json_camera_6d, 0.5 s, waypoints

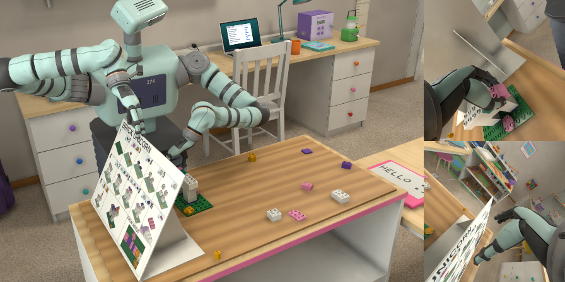R -206 -37 1133, 5 90 43, 47 35 -81, 81, tips 13 -10 103, 18 89 104, 3 89 105. L -114 97 1390, 1 91 42, 84 -24 48, 26, tips 13 -20 104, 20 -59 105, 6 -59 104. Base. Camera 797, -4 -89 -45
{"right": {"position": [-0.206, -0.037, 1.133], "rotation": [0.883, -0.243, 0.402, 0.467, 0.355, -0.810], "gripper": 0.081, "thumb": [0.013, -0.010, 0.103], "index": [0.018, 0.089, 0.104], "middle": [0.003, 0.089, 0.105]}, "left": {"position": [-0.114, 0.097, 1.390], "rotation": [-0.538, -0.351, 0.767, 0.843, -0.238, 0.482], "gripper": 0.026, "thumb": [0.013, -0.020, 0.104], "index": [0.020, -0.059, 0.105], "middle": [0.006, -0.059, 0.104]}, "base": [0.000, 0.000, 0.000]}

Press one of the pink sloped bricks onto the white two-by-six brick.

{"right": {"position": [-0.206, -0.037, 1.132], "rotation": [0.883, -0.240, 0.404, 0.467, 0.355, -0.810], "gripper": 0.081, "thumb": [0.013, -0.010, 0.103], "index": [0.018, 0.089, 0.104], "middle": [0.003, 0.089, 0.105]}, "left": {"position": [-0.114, 0.101, 1.392], "rotation": [-0.538, -0.352, 0.766, 0.843, -0.239, 0.482], "gripper": 0.011, "thumb": [0.016, -0.043, 0.097], "index": [0.018, -0.047, 0.102], "middle": [0.005, -0.049, 0.101]}, "base": [0.000, 0.000, 0.000]}
